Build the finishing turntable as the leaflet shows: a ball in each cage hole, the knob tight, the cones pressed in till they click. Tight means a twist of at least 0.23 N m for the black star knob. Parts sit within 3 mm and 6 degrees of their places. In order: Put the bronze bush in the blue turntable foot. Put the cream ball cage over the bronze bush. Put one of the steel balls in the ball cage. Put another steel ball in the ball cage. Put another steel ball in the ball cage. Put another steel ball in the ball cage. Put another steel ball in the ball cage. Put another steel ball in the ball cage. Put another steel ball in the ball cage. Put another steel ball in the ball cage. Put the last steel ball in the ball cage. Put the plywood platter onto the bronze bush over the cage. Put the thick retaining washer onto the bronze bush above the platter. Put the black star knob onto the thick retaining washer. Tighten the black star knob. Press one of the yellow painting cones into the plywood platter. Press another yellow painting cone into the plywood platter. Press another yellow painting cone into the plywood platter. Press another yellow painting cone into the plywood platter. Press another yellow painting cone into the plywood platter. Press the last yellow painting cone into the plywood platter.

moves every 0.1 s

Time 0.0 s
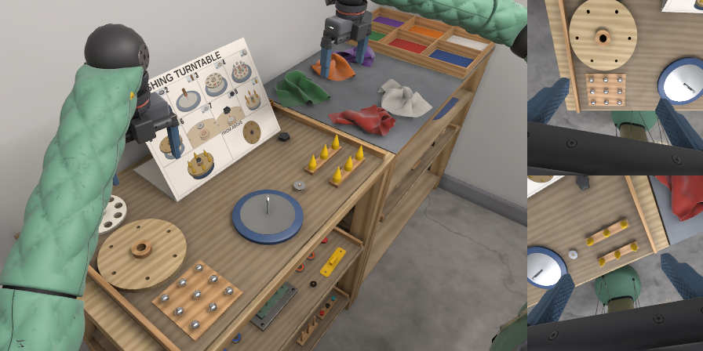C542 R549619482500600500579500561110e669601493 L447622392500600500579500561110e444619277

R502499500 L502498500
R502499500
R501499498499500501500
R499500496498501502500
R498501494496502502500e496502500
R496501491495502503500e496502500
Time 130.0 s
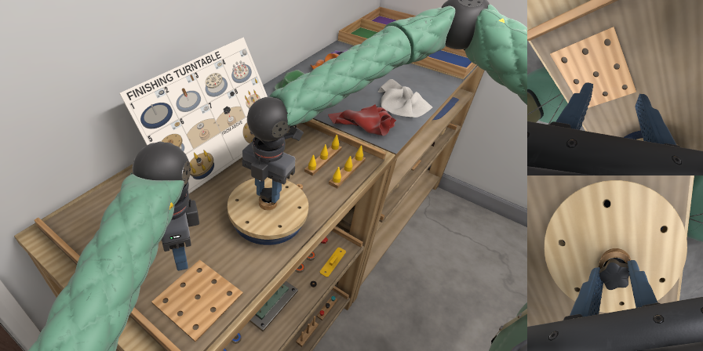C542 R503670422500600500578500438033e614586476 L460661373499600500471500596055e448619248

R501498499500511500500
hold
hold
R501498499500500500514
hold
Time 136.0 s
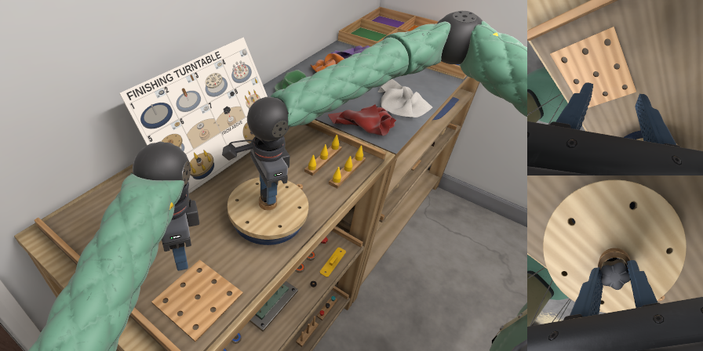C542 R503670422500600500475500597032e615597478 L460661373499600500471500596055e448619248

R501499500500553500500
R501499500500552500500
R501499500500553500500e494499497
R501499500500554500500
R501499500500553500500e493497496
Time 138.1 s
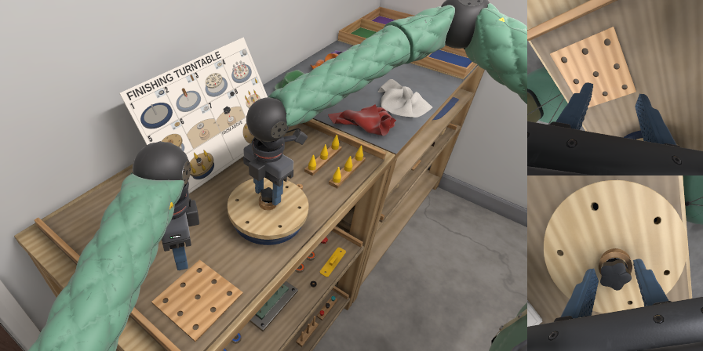C542 R503670422501600500572500430047e614585476 L460661373499600500471500596055e448619249

R501498500500467500500
R502499500500452500500e497513501
R502498500499447500500
R501498499500447500500e495514500
R501499500500446500500e496511500
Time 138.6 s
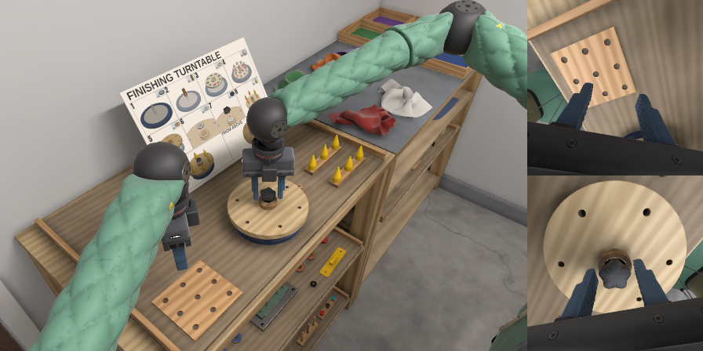C542 R503670422500600500599500516047e614590477 L460661373499600500471500596055e448620248

R501498499500446500500
R502498500500446500500e496512500
R502499500500447500500
R501499500500447500500e495511499
R501499499500446500500
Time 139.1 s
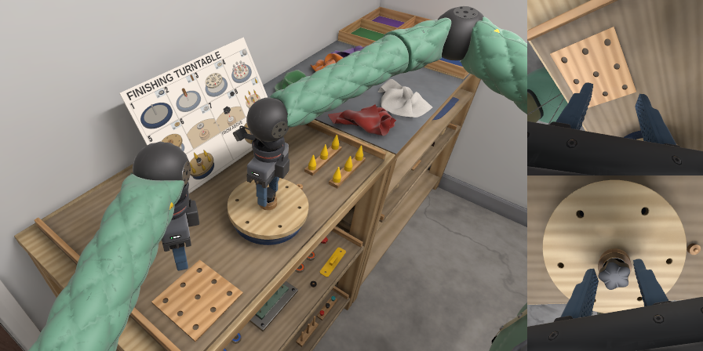C542 R503670422500600500547500588047e615594478 L460661373499600500471500596055e448619248

R501498499500447500500e496508499
R502499500500447500500
R502499500500447500500e496508499
R502499500500447500500
R501498500500446500500
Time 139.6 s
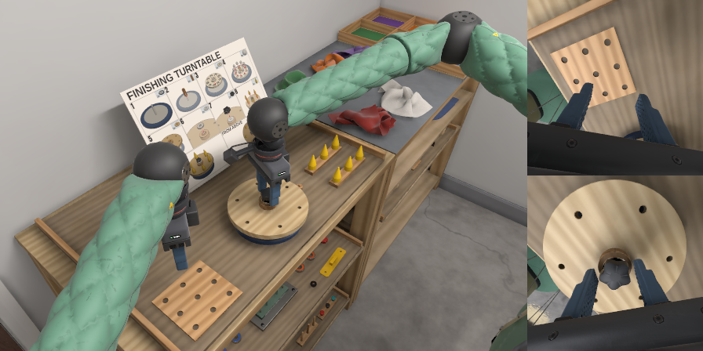C542 R503670422500600500442500581047e615597478 L460661373499600500471500596055e448619248

R501499500500447500500e494509498
R501498500500448500500
R502498499500448500500e496509499
R502499500500446501500
R501499500500446501500e497506499
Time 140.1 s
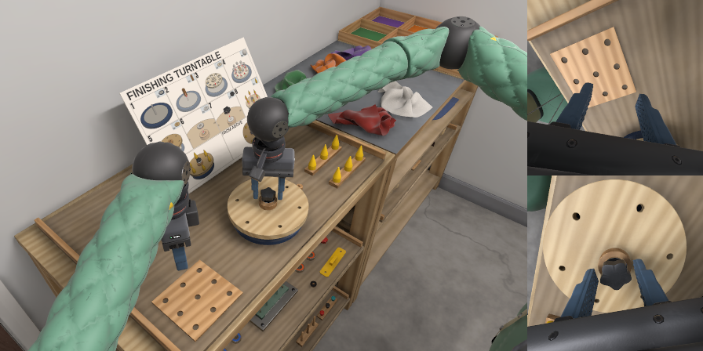C542 R503670422500600500400500495047e615600479 L460661373499600500471500596055e448619248

R501499500500447500500
R501497499500447500500
R502499499500447500500e495507498
R502498500500446500500
R501498500500447500500e495506498
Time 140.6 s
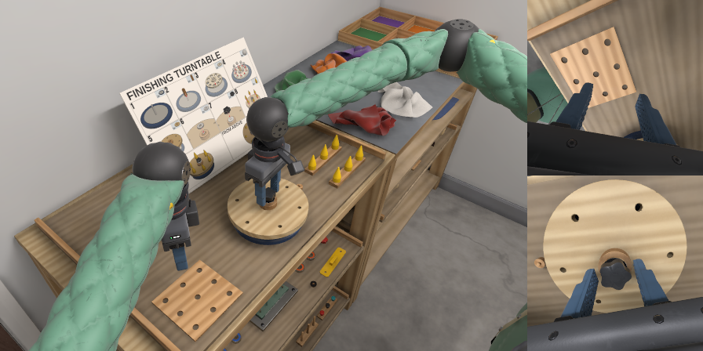C542 R503670422500600500452500413047e615601479 L460661373499600500471500596055e448620248

R501499500500447500500
R502499500500447500500e497506499
R502499500500460501500
R501498500500480501500
R501498499500495500500
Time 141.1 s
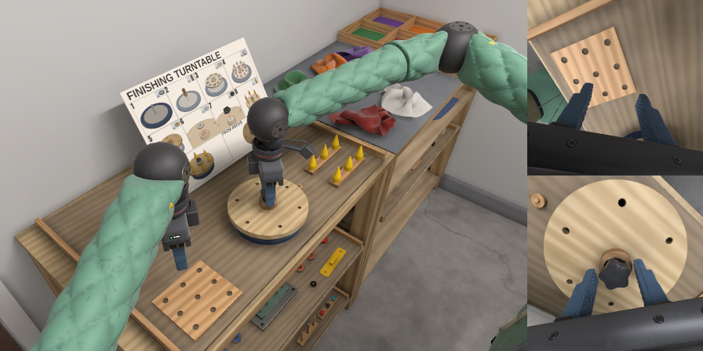C542 R503670422500600500517500401047e616603479 L460661373499600500471500596055e448620248

hold
R502499500500500500460
R502499500500500500460
R501498500500500500460
R501498499500500500490
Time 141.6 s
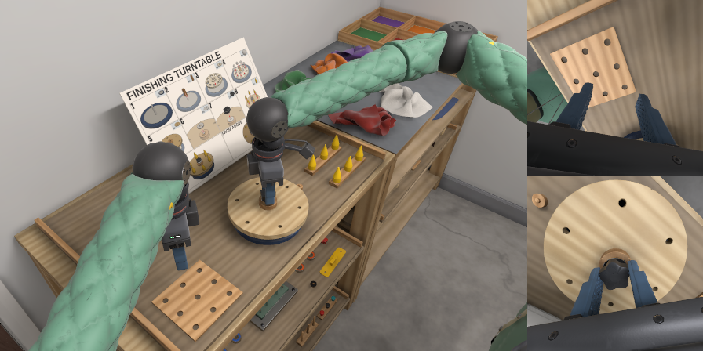C542 R503670422500600500517500402032e615603479 L460661373499600500471500596055e448620249

R501498499500512500490
R501498499500533500490e495503498
R501498500500547500500
R501498500500552500500e496499498
R501498500500553500500
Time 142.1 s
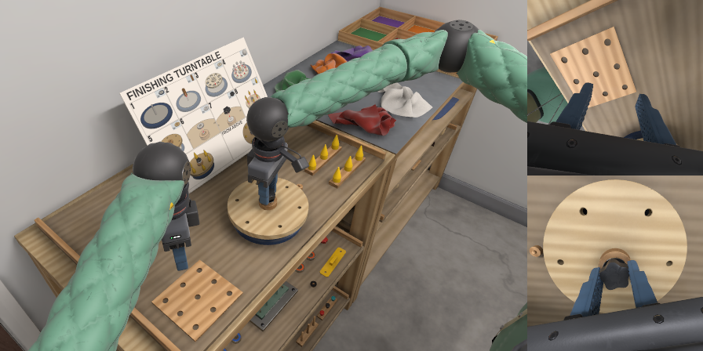C542 R503670422500600499449500414032e615602479 L460661373499600500471500596055e448619248

R501498500501553500500e496500498
R501498500501553500500e494500497
R501498500501553500500e494499497
R501498500501552500500e494499497
R501498500500552500500e495497497
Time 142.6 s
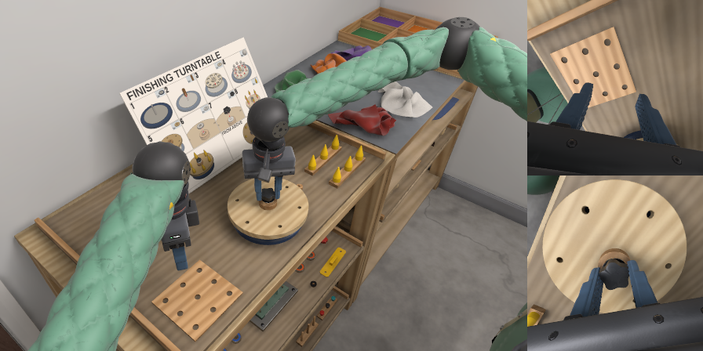C542 R503670422500600500400500497032e615600479 L460661373499600500471500596055e448619248

R501498500500552500500
R502498500500552500500
R502498500500553500500e494499497
R502498500500553500500
R502498500500552500500e494498497
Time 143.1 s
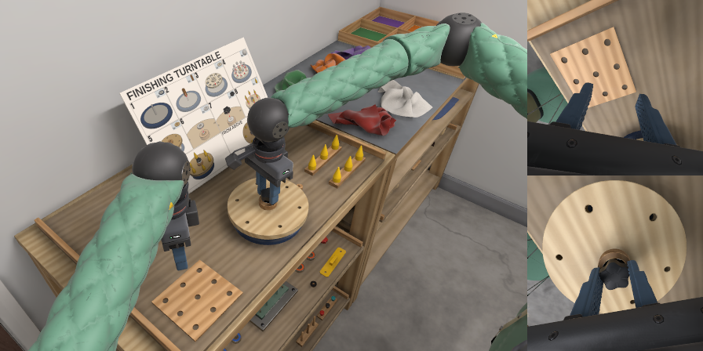C542 R503670422499600500442500582032e615598479 L460661373499600500471500596055e448620248

R502498500500553500500
R502498500500552500500e494500497
R502498500500552500500e493498496
R502498500500552500500
R502498499500552500500e494499497
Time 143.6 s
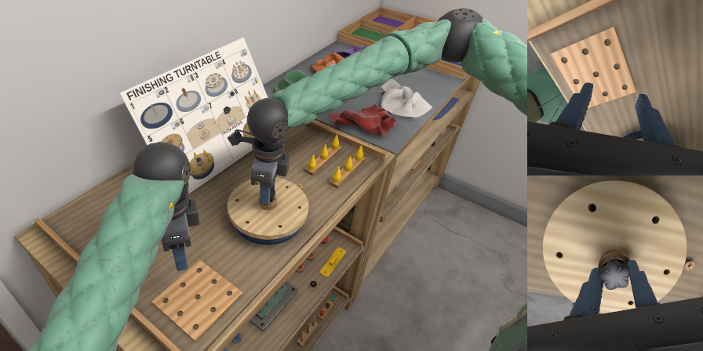C542 R503671422500600500537500593032e615595478 L460661373499600500471500596055e448620248

R502498499500552500500e493496496
R502498499500552500500
R502498499500547500500e495498497
R502498499500537500500
R502498499500529500500
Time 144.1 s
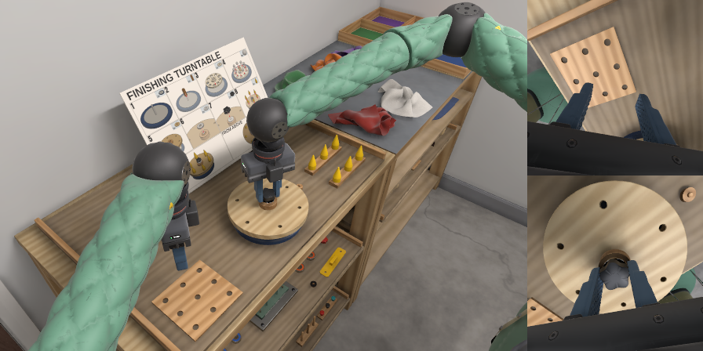C542 R503671422500600500593500536032e615591477 L460661373499600500471500596055e448620248

R502498499500524500500
R502498499500519500500
R502498499500513500500e494501497
R502498499500509500500
R502498499500507500500
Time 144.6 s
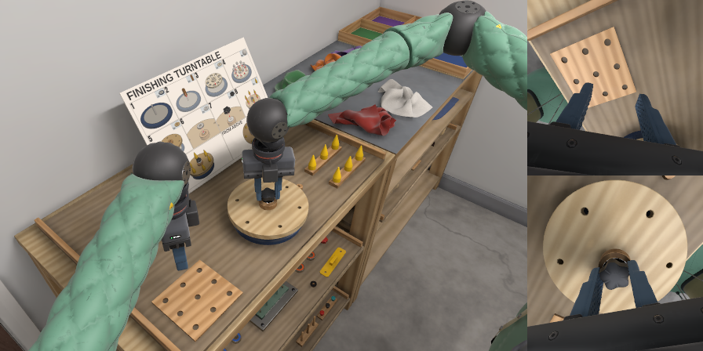C542 R503671422500600500599500510033e614590477 L460661373499600500471500596055e448620248

R501498500500505500500
hold
R502498500500502500500
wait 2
R502498500500501500516
hold
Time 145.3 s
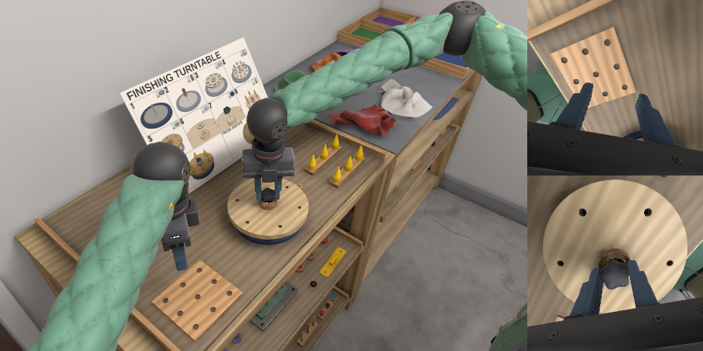C542 R503671422500600500600500507033e614590477 L460661373499600500471500596055e448620248

hold
hold
hold
hold
R501494499
R501486499
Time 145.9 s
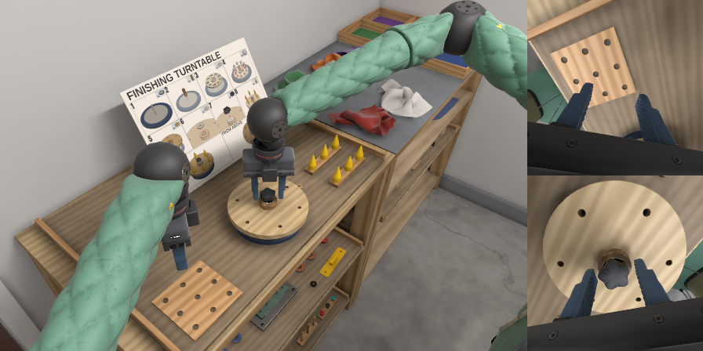C542 R503670422500600500600500506049e615590477 L460661373499600500471500596055e448620248

R505477505
R511470513500499500500e510489503
R518474524500499500490e521490508
R525487533500499500500e528499512
R529498539500498500500e532506514
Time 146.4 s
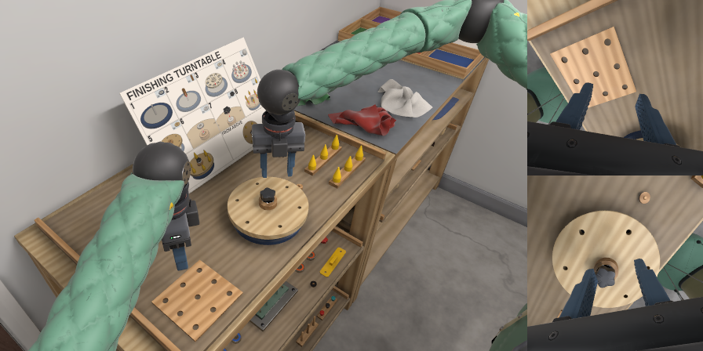C542 R510659431500600500600500508049e625584481 L460661373499600500472500596055e448620249

R529504540e533509514
R529506538500499500500e530510512
R529507538500498500500e530511511
R529507539e530512510
R529509539500499500500e530512509
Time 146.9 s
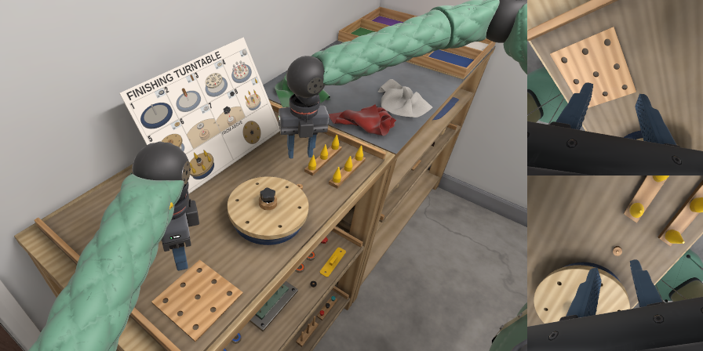C542 R525663453500600500599500511039e646588488 L460661373499600500471500596055e448619248

R526513534500498500500e525512507
R522518528
R515518518
R507514508
R502507502
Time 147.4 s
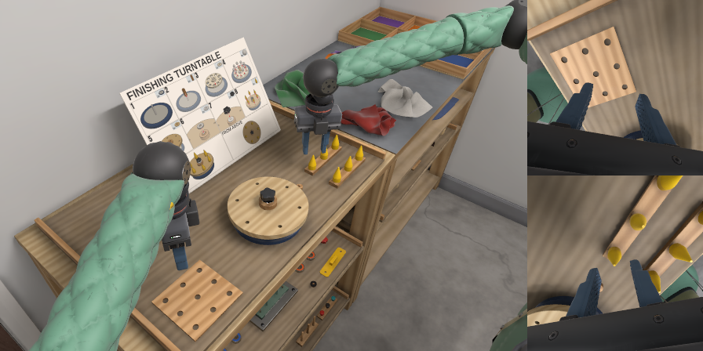C542 R534671466500600500599500513039e657593491 L460661373499600500471500596055e448619248

hold
hold
hold
R501509500
R501519500
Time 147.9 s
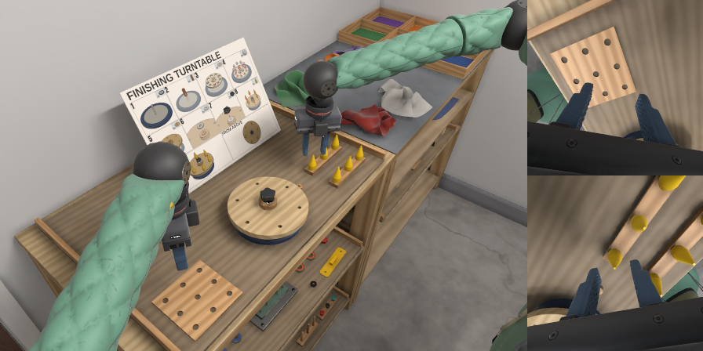C542 R534674466500600500599500513039e657594491 L460661373499600500472500596055e448619248

R501524500
R501522501e491513500
R502517500e490508499
R502510499e491506499
Re494508500
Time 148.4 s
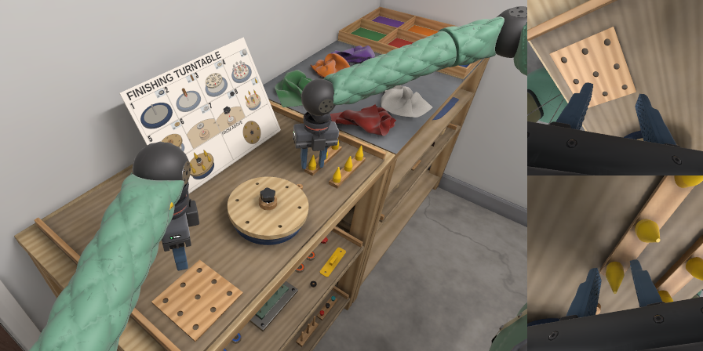C542 R534684466500600500599500513039e655599491 L460661373499600500471500596055e448620248

R501500500
hold
R501499500500500500462
hold
hold
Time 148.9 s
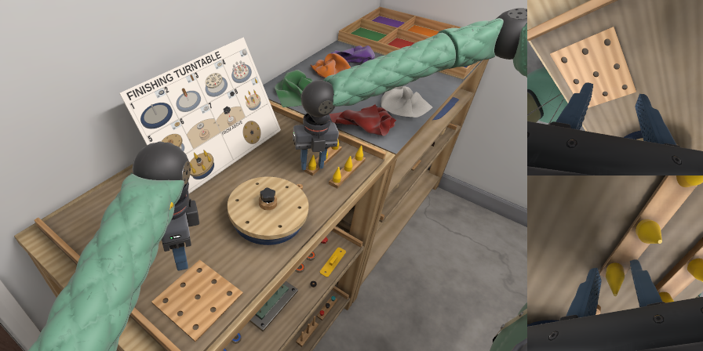C542 R534685466500600500599500513035e655600491 L460661373499600500471500596055e448619248

hold
hold
hold
R502497500
R501491500
R500482498
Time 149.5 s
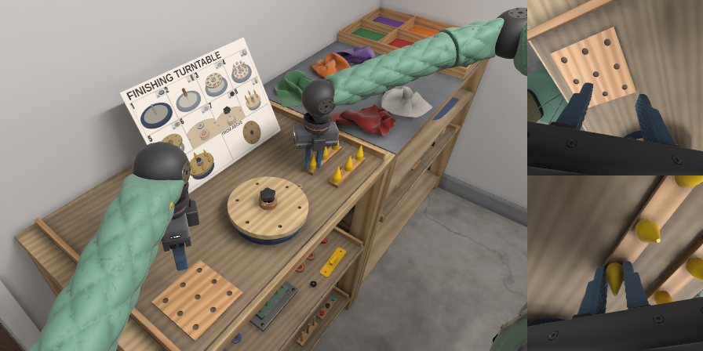C542 R534684466500600500599500513021e655599491 L460661373499600500471500596055e448619248

R494471489
R486465478e477484494
R478469467
R472476460
R469483457e455494488
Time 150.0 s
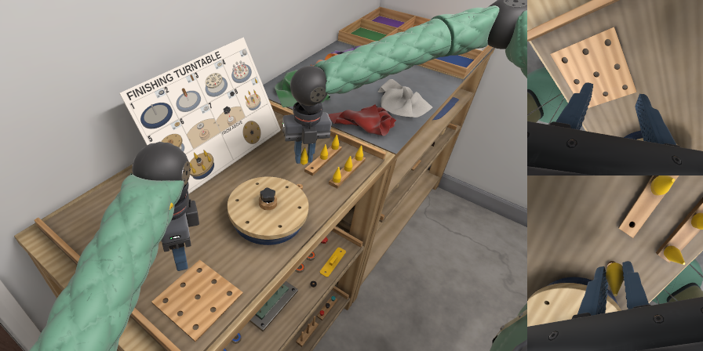C542 R526670455500600500599500513021e644591488 L460661373499600500471500596055e448619248

R469486456e454494486
R470486455e453496484
R470487456e452498482
R469486455e452498480
R469487455e452499478
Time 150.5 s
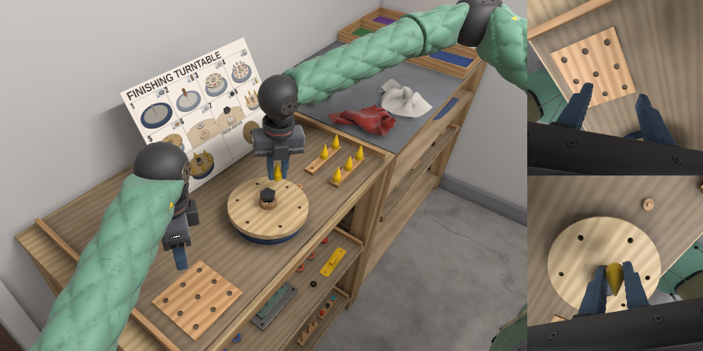C542 R507662429500600500599500513021e621587480 L460661373499600500471500596055e448620248

R469490455e452501476
R470496457e453504475
R475510464e459511478
R483521474
R492520486
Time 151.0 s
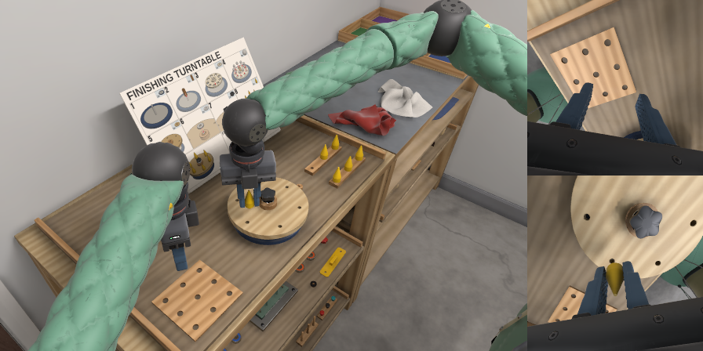C542 R492663409501600500599499513021e601588469 L460661373499600500471500596055e448619249

R498511496
R502503500
hold
hold
hold
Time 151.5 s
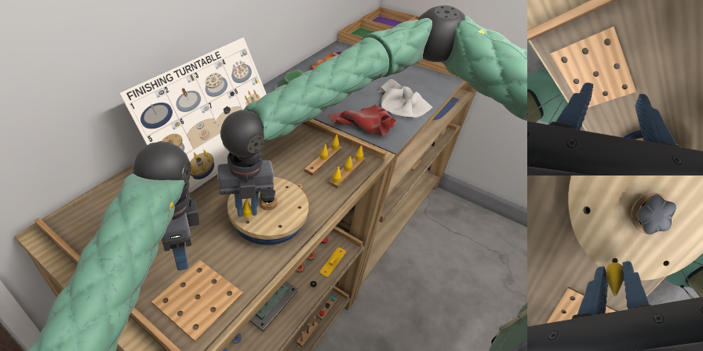C542 R491668407500600500599500513021e600590469 L460661373499600500471500596055e448619249

hold
R501499500
R501503500
R502510500
R502512500
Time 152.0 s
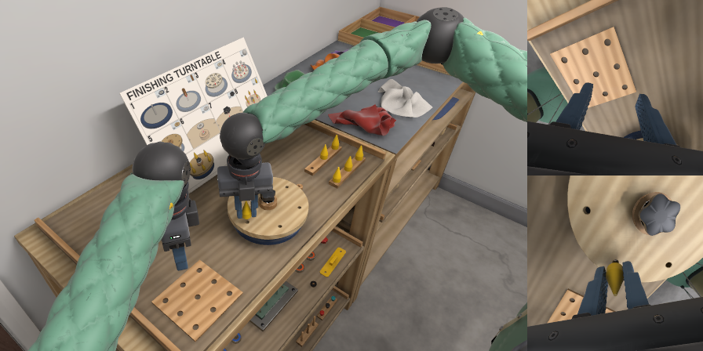C542 R491670407500600500599500513021e599592469 L460661373499600500471500596055e448619249

R502509500
R501507499
R501507499
R502506500
hold
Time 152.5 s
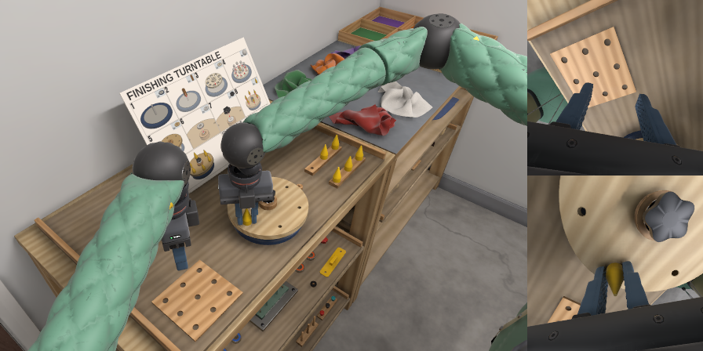C542 R491675407500600500599500513021e599594469 L460661373499600500471500596055e448619249

hold
hold
R501500500
R501499500500500500514
R501499499500500500512
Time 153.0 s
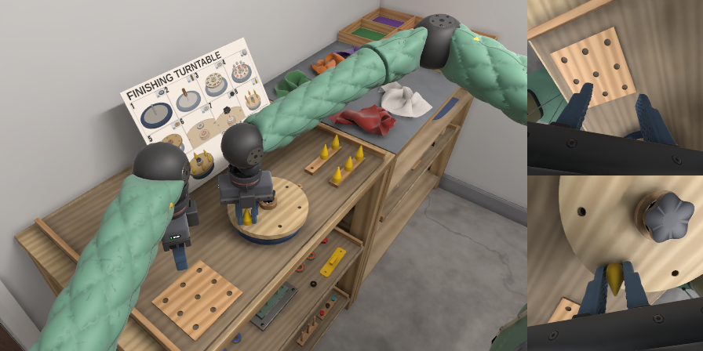C542 R491676407500600500599500513029e599595469 L460661373499600500471500596055e448619249

hold
hold
R502496500
R502489500e496498497
R502481500e496492496
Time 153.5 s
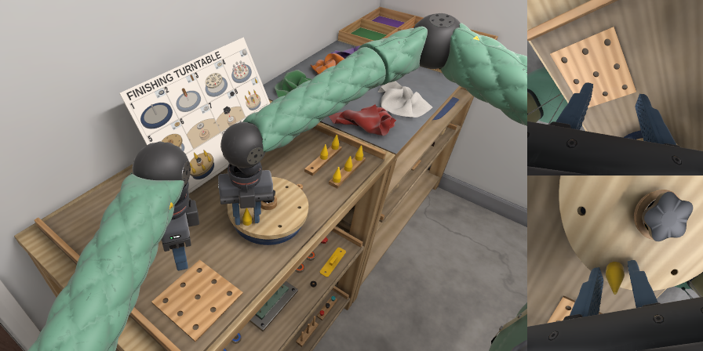C542 R491674407500600500599500513033e599593469 L460661373499600500471500596055e448619249

R501472500
R502468500
R508463505
R516463511500500500505
R526474520e523489512
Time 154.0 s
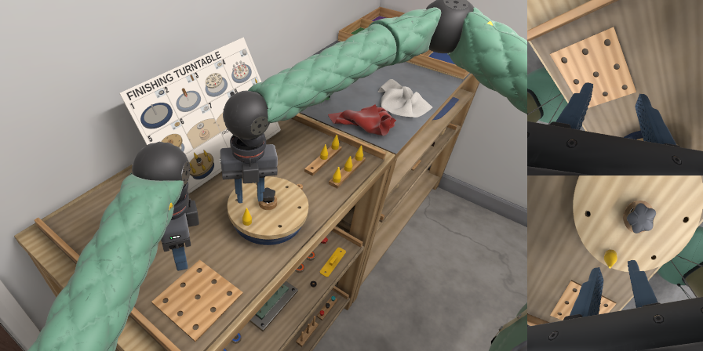C542 R494657409500600500599500513033e604585470 L460661373499600500471500596055e448619249

R535487526e530494516
R539497530e537501520
R540505530
R540507530
R540508530
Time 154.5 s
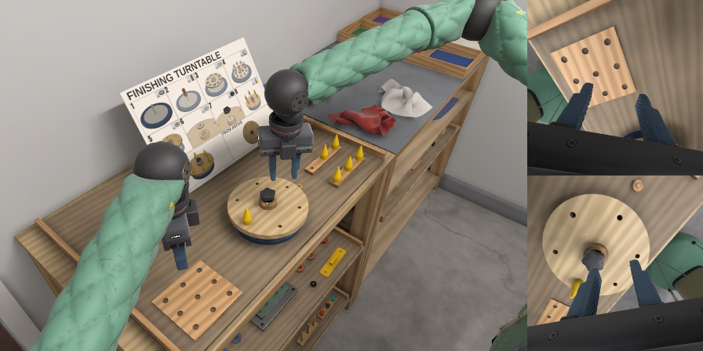C542 R514656425500600500599500513038e626583481 L460661373499600500471500596055e448619248

R540508530e538508515
R540508530e538507513
R539508529e539509512
R539509529e540510511
R539510530e539510509
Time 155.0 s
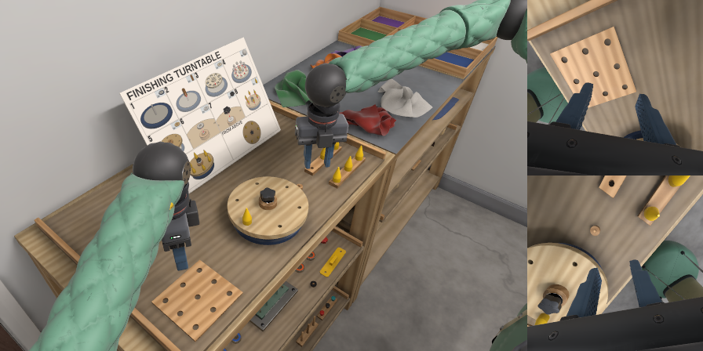C542 R535662442500600500599500513038e651587489 L460661373499600500471500596055e448620248

R537511528
R533517524
R526521519
R514517510
R505510503
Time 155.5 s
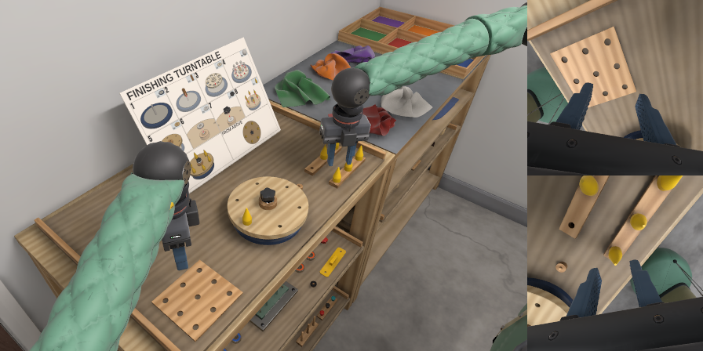C542 R550671453500600500599500513038e668593492 L460661373499600500471500596055e448620248

hold
R501500499
hold
hold
R501508500
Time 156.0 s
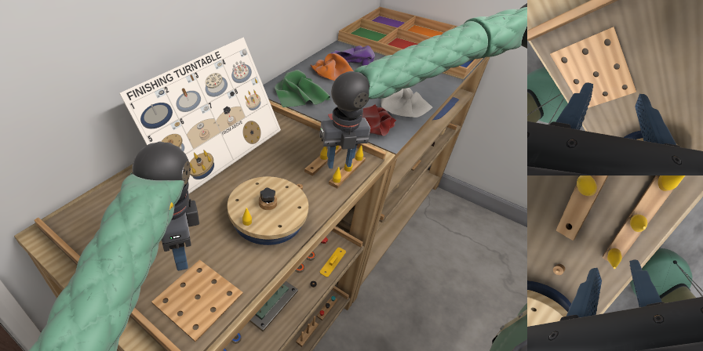C542 R550672453500600500599500513038e668593492 L460661373499600500471500596055e448620248

R501519500e493509501
R501524500
R501522500
R501517500
R502510500
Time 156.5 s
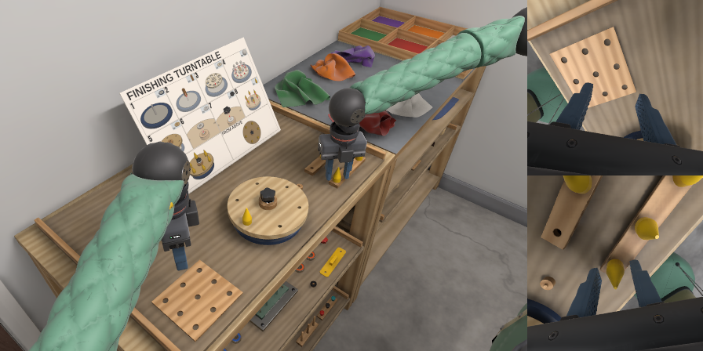C542 R549683453501600500599499513038e666598492 L460661373499600500471500596055e448620248

hold
hold
R501499500
R501499500500499500462
hold
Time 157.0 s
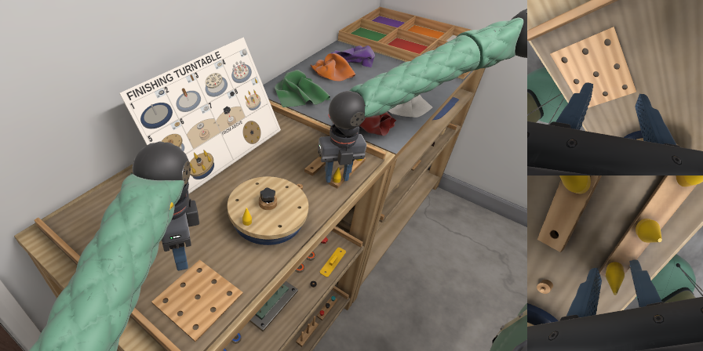C542 R550685453500600500599500513032e666599492 L460661373499600500471500596055e448620248

hold
hold
R502495500
R501487500
R494479496
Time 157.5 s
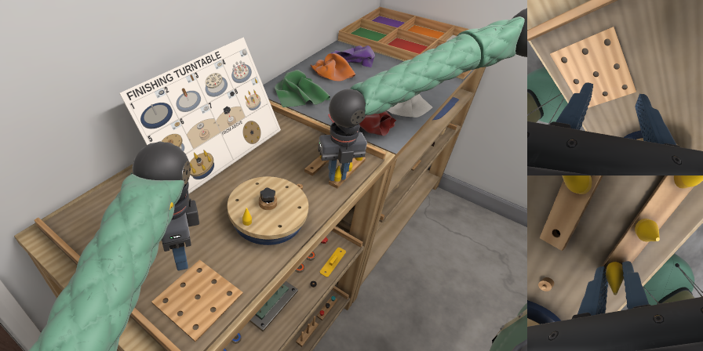C542 R550684453500600500599500514021e666598492 L460661373499600500471500596055e448620248

R480475490e475489497
R467475485e462488495
R459480481e454493493
R456486480e450498491
R455487480e447498488
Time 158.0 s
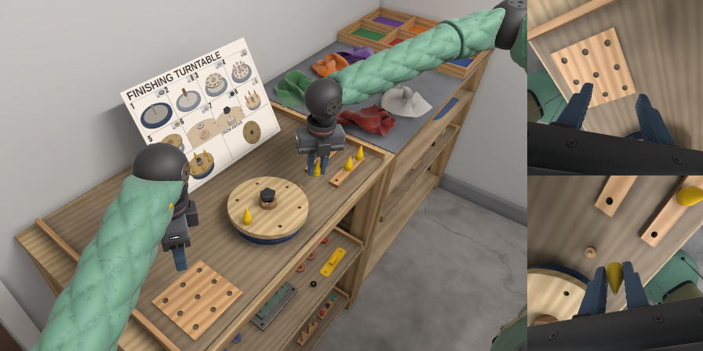C542 R534673446501600500599499514021e648593489 L460661373499600500471500596055e448620248

R455487479e450499487 L502497500500500500500
R456488479e450501485
R455488480e450502483
R455488480e451501481
R455490479e452502479
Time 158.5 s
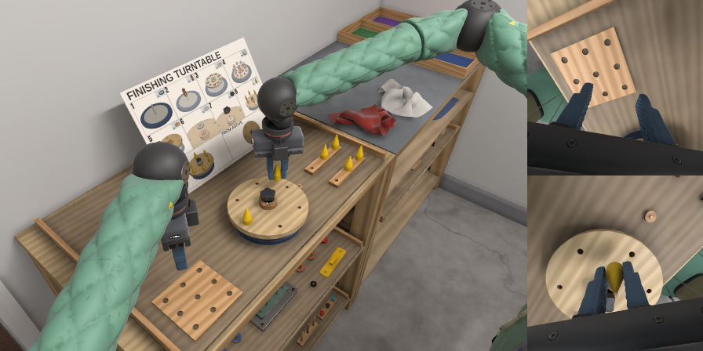C542 R506666434501600500599499514021e622590481 L460661373500600500471500596055e448619248

R455490479e453502477
R459496481e456506477
R464503483
R475509488
R490509495
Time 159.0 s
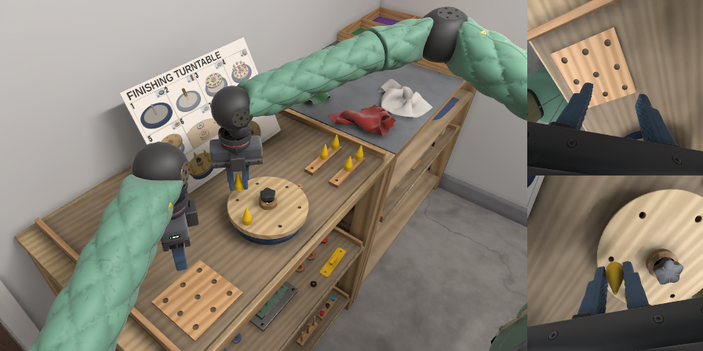C542 R485667425501600500599499514021e602592470 L460661373500600500471500596055e448619249

R500506500
hold
L502498500
R501498499
hold
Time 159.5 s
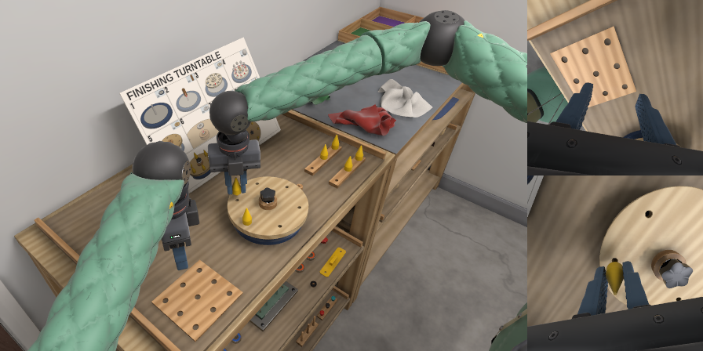C542 R484668425500600500599500514021e601593470 L460661373500600500471500596055e448619248

hold
R502506500
R502512500
R502511500
R501508500
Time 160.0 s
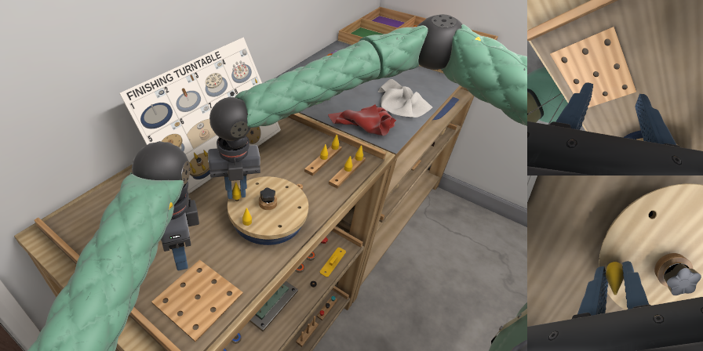C542 R484672425500600500599500514021e601596470 L460661373500600500471500596055e448619249

R501507500
R502508499
Re495505497
R502501500
R501501500
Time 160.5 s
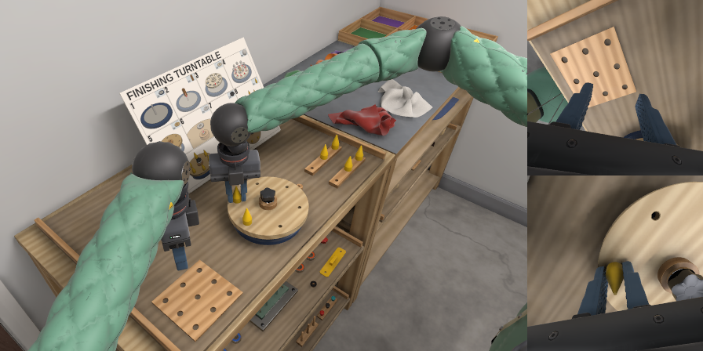C542 R484675425501600500599499514021e601597470 L460661373500600500471500596055e448620249

R501501500
hold
hold
R501500500
R501499500500500501514
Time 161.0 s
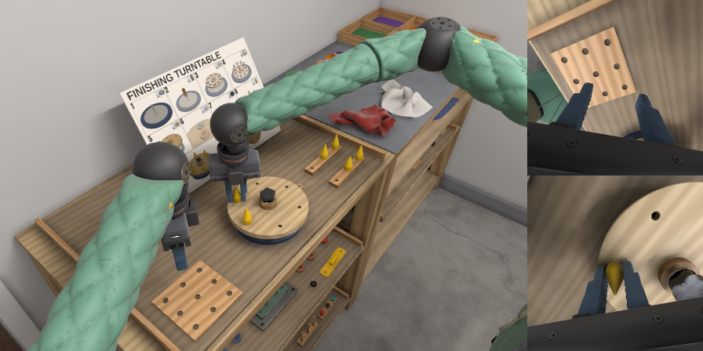C542 R484675425501600500599499514021e600597470 L460661373500600500471500596055e448620249

R502499500500500501512
hold
hold
R501496499
R501489499
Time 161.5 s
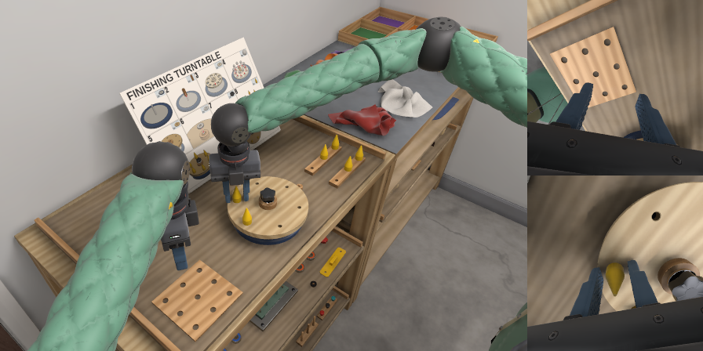C542 R484675425500600500599500514033e601597470 L460661373500600500471500596055e448620249

R501481499
R502473500
R503467501e499487497
R510464507
R518465514500500500505
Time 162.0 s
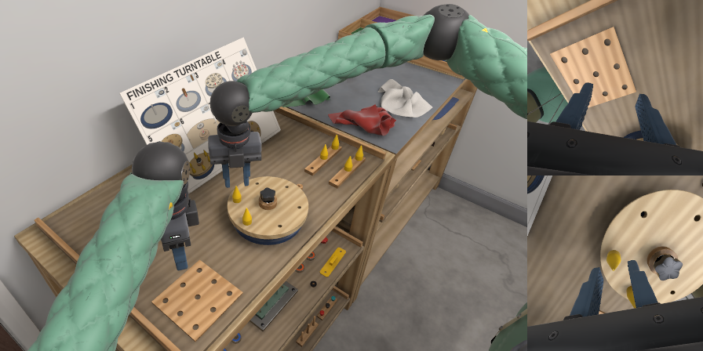C542 R486661426500600500599500514033e604589471 L460661373500600500471500596055e448620249

R529477525
R536491531e531499517
R539500534e534503518
R539504533e534506517
R538507532e535509516
